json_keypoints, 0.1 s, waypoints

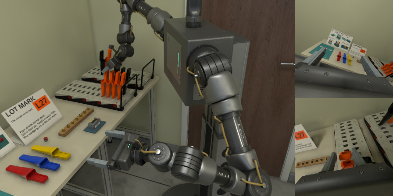R 420 -548 239, 62 -42 -66, -56 -83 0, 49. L 468 336 336, 84 -53 -7, -52 -84 16, 110. Base. Camera 419 1010 871, -14 -86 -49, -98 18 -4
{"right": {"points": [345.7, -497.5, 318.2, 439.5, -519.0, 238.7, 401.1, -576.3, 238.7]}, "left": {"points": [366.6, 399.6, 344.4, 434.4, 281.2, 346.5, 501.4, 390.6, 325.2]}, "base": [0.0, 0.0, 0.000]}

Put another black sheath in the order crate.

{"right": {"points": [342.7, -505.8, 354.2, 437.7, -525.7, 274.7, 397.0, -586.3, 274.7]}, "left": {"points": [365.5, 400.8, 345.1, 433.4, 282.4, 347.3, 500.4, 391.8, 325.9]}, "base": [0.5, 0.0, 0.000]}
